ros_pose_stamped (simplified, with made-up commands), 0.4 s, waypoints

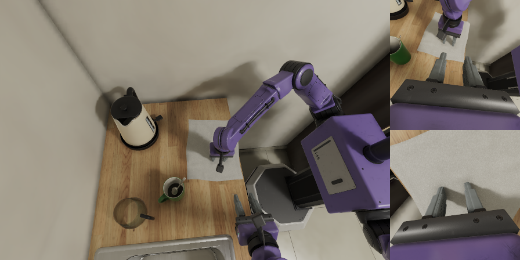R 554 -99 923, 0 0 -100, 100 -9 0, 40. L 530 106 1123, 0 -82 -57, -100 0 0, 36. Camera 686 167 1724, -4 -46 -89, -100 9 0
right_pose: {position: {x: 0.5538, y: -0.0993, z: 0.9234}, orientation: {x: 0.739, y: 0.674, z: 0.000, w: 0.003}}
right_gripper: {position: 0.0396}
left_pose: {position: {x: 0.5300, y: 0.1056, z: 1.1232}, orientation: {x: 0.628, y: -0.625, z: 0.327, w: 0.328}}
left_gripper: {position: 0.0359}

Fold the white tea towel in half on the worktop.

right_pose: {position: {x: 0.5558, y: -0.1687, z: 0.9440}, orientation: {x: 0.740, y: 0.673, z: 0.001, w: 0.003}}
left_pose: {position: {x: 0.5587, y: 0.0082, z: 1.0598}, orientation: {x: 0.658, y: -0.701, z: 0.190, w: 0.202}}
left_gripper: {position: 0.0405}
